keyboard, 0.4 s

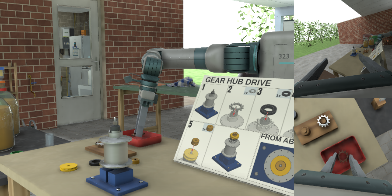R -37 295 1299, -22 98 -3, -11 0 99, 51. L 550 31 535, -97 10 20, 20 -4 98, 128. Base. Camera 333, 0 12 99, 100 1 0

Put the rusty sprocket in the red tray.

R> f11 x10
